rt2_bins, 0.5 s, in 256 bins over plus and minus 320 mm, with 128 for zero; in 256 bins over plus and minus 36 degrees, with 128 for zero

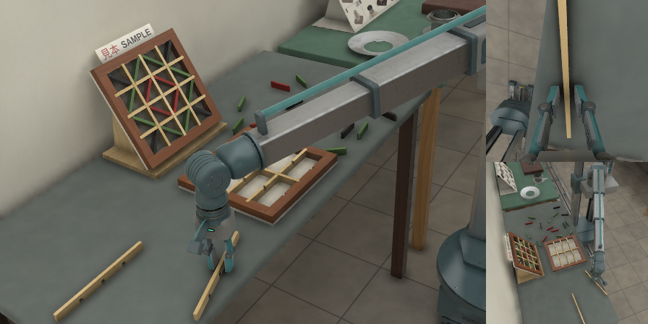R 913 -372 21, 0 0 -100, 32 -95 0, 24. Camera 1592 309 910, -63 -54 -56, -61 79 -9

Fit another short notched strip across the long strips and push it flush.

0 128 128 128 128 128 128 255
